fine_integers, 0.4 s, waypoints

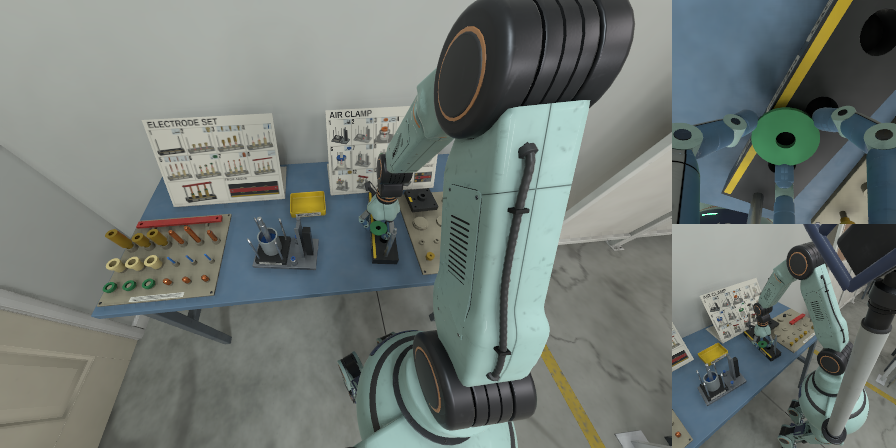R 371 -122 905, 0 0 -100, -44 -90 0, 53, tips 0 -33 146, 31 18 146, -30 17 146. Base. Head -24 54. Camera 39 180 1520, 53 -24 -81, -41 -91 0
37126,-12211,90537,-30593,7119,-39,5271,0,-3308,14637,3093,1771,14644,-2957,1748,14638,0,0,0,-4194,9484

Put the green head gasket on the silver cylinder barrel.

37142,-12219,90722,-30594,7120,-37,3821,0,-2643,14441,2193,1371,14444,-2071,1197,14415,1,0,0,-4192,9485
